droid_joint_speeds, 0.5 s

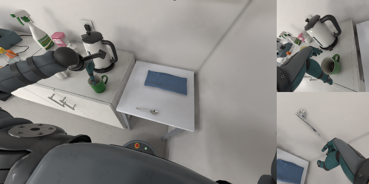R joints 124 -3 -83 59 -119 99 -122, 539 21 507, 28 -24 -93, 94 -12 31, 22, tips 15 21 124, 15 72 125, 7 43 74, -10 41 66, -22 39 59. L joints 27 84 -29 130 49 -84 79, 390 346 194, 0 0 -100, -82 -57 0, 96, tips 15 12 123, 21 -106 124, 4 -106 125, -13 -107 122, -28 -104 102. Torso joints 718. Camera 120 21 594, 50 14 -86, 27 -96 0

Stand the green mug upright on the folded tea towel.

[0.00, 0.00, 0.00, 0.00, 0.00, 0.00, 0.00, 0.77, 0.000, 0.000, 0.000, 0.000, 0.000, 0.000, 0.000, 0.000, 0.000, 0.000, 0.000, 0.000, 0.000, 0.000, 0.000, -0.19, -0.06, -0.14, -0.08, -0.27, 0.19, 0.10, 0.00, 0.000, 0.000, 0.000, 0.000, 0.000, 0.000, 0.000, 0.000, 0.000, 0.000, 0.000, 0.000, 0.000, 0.000, 0.000, 0.000]
